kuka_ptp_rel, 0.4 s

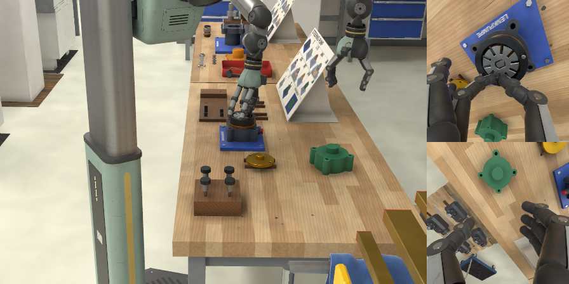R joints 109 42 -123 94 -71 14 16, 550 -293 257, -4 1 -100, -56 83 3, 75, tips 0 -47 145, 23 45 146, 0 45 147, -23 45 147. L joints 81 8 -111 101 -64 -5 28, 362 -32 111, -15 -8 -99, 88 44 -17, 2, tips 0 10 143, 23 -79 145, 0 -9 146, -23 -79 145. Torso joints 922. Base. Camera -657 -1524 806, 47 78 -41, 86 -51 1

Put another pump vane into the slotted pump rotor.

R: PTP_REL {A1 -0.02, A2 -0.03, A3 -0.01, A4 -0.08, A5 0.01, A6 0.03, A7 -0.04}
R: GRIP(74.1)
L: PTP_REL {A1 0.10, A2 -0.02, A3 0.10, A4 0.08, A5 -0.11, A6 0.09, A7 0.11}
L: GRIP(17.4)
L: SET_thumb({thumb_x 0.0, thumb_y 7.6, thumb_z 1.5})
L: SET_index({index_x 0.0, index_y -19.5, index_z -12.4})
L: SET_middle({middle_x 0.0, middle_y -6.5, middle_z 1.1})
L: SET_ring({ring_x 0.0, ring_y -19.4, ring_z -12.4})
